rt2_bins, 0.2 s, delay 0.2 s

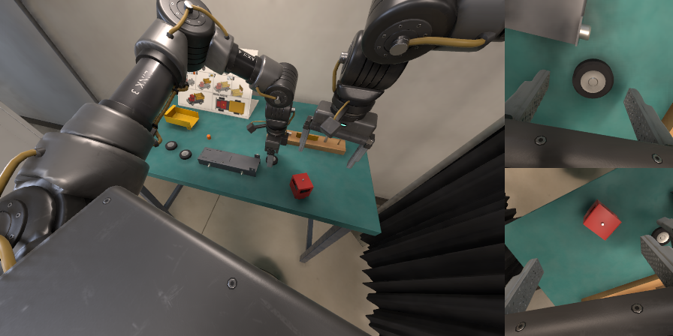R 457 6 223, 0 0 -100, 0 100 0, 110. L 551 173 41, 0 0 -100, 98 21 0, 84. Base. Head 28 52. Camera 117 35 533, 55 29 -79, 46 -89 0

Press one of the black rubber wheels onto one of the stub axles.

0 128 128 128 128 128 128 0 129 129 121 128 128 128 60 128 128 128 128 128
